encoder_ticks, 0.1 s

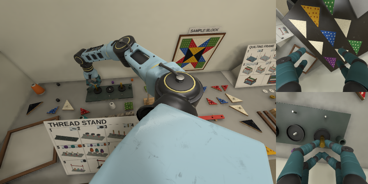R joints 83 41 -110 50 102 -69 -35, 579 -391 68, 0 0 -100, 74 67 0, 7, tips 19 -11 130, 19 12 130, -19 5 130, -19 -5 130. L joints 121 69 -107 109 -76 98 121, 434 315 313, 0 0 -100, 13 99 0, 80, tips 18 48 131, 19 -48 131, -19 -49 131, -19 48 131. Torso joints 742. Base. Head -64 52. Camera 87 -68 634, 27 -55 -79, -90 -44 0
2997,2518,801,2613,3209,1266,1649,7,19,-11,130,19,12,130,-19,5,130,-19,-5,130,3428,2835,825,3285,1184,3158,3430,80,18,48,131,19,-48,131,-19,-49,131,-19,48,131,742,0,0,2048,1324,2641

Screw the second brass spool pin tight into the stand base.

3001,2532,798,2630,3209,1273,1800,0,18,14,116,21,-24,104,-19,-28,104,-19,28,104,3427,2835,825,3284,1183,3158,3430,81,18,48,131,19,-48,131,-19,-48,131,-19,48,131,742,0,0,2048,1324,2641
